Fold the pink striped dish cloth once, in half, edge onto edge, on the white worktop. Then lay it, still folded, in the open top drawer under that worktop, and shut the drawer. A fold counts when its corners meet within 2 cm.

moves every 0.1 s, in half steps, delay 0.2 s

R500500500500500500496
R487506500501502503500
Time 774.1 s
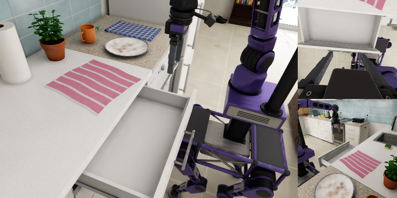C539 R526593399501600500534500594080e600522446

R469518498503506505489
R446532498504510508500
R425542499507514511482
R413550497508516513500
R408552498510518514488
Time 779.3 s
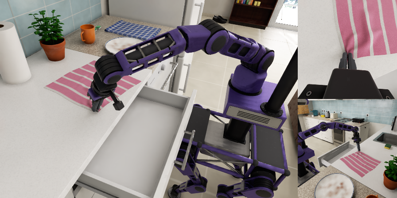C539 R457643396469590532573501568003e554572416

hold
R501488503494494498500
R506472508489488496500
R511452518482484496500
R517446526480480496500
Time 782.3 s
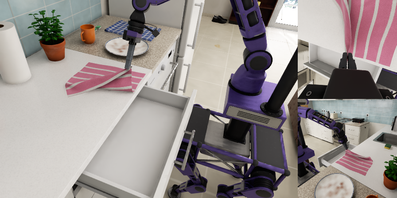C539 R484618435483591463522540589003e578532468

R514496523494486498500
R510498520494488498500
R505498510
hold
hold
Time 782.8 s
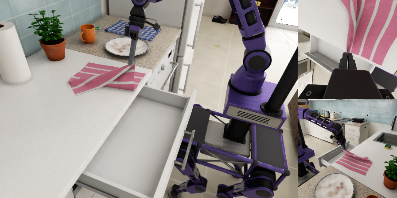C539 R487617441490589456511545588003e578533473

hold
hold
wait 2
R507510511498494499500
R514520521494486498500
R518526529492482498500
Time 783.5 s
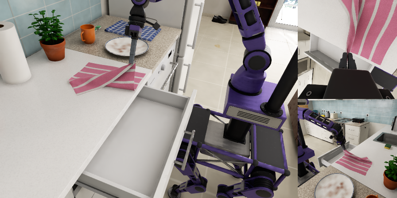C539 R487616441490589455511545588003e578533474

R520528529492482498500
R521528528492484498500
R515522524494486498500
R510512514
R503504505500496500500
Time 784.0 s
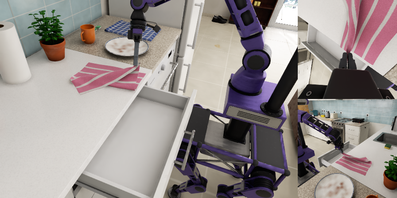C539 R492623448499586449499551586003e575536480

R500500500
hold
hold
R500500500
hold
R501498503498500499500
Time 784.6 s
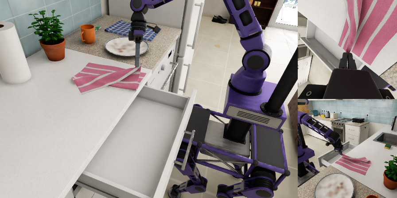C539 R493625450501586448495552585003e574537482

R505496512498496499500
R508494520496492499500
R512492521496490499500
R509494518498492499500
R505498510
hold
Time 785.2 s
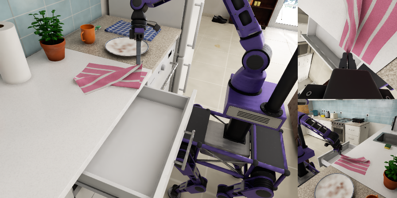C539 R495623453504584446492554584003e575538484

hold
hold
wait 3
R496488492
R492478487
R488470484
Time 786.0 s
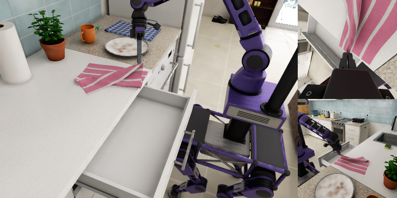C539 R495623455505584446490554584003e575538484

R487468483
R487470483
R490476484
R494486492498500499500
R499494497
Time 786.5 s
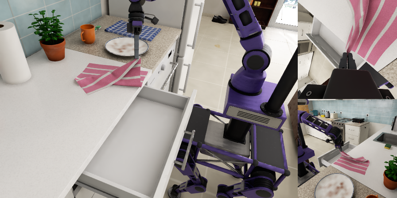C539 R492615450505584446490554584003e574538482

hold
hold
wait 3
R499504510
R500510521
R500516525
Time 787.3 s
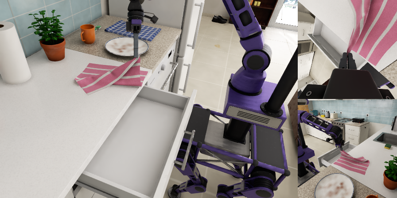C539 R492614449505584446491555583003e574538481

R503520524
R503522522
R503520518
R501512509
R501504503
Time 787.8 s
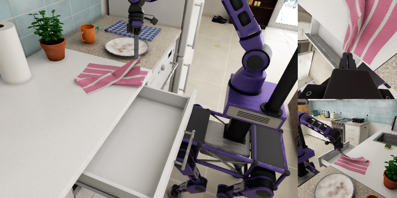C539 R492618455505584446491555583003e573539484

hold
hold
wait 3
R502512507500496500500
R506524513500494500500
R510536520498492499500
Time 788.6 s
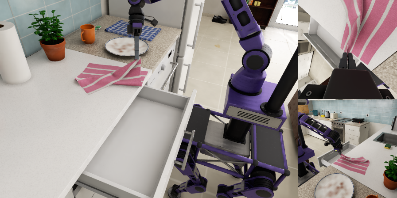C539 R492620457505584446490554583003e573539485

R514542521498488499500
R517546520499488497500
R516544516499490497500
R517544512498490499500
R518544508498490499500
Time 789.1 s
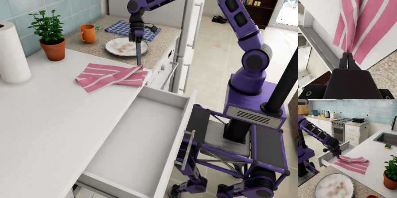C539 R496631462511583445483556581003e570543489

R515536505498492499500
R511528506500494500500
R507516504500496500500
hold
hold
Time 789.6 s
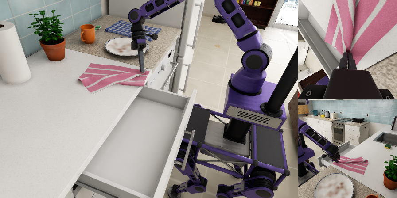C539 R500640464516582445478557579003e568547492

hold
R501496496500500500520
R502492492
R502492494
hold
hold
